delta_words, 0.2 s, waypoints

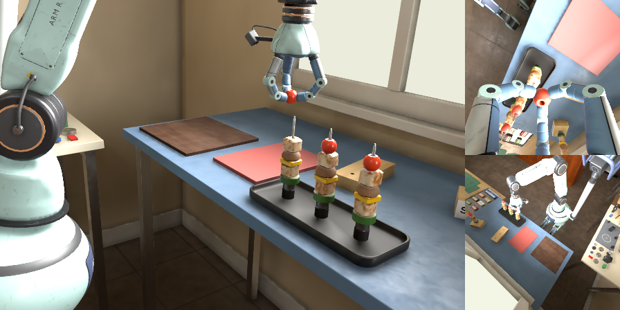R 122 196 846, -1 100 0, 81 0 58, 21, tips 0 -20 132, 16 8 131, -16 9 131. Base. Camera 405, 1 35 94, 100 -3 0

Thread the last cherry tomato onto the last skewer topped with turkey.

R right 13 near 26 tipaway 0 close 15t500505497i493496496m508496495
